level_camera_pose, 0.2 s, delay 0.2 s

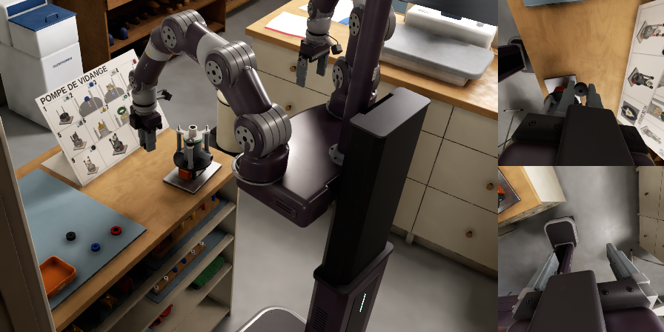R 246 849 1540, 0 100 0, 67 0 74, 94. L -244 1002 1350, 0 100 0, -66 0 75, 25. Base. Camera 1159, 4 62 78, 100 -6 0
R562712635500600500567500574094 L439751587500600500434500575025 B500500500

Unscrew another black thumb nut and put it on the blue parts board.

L432755581500600500459500591000
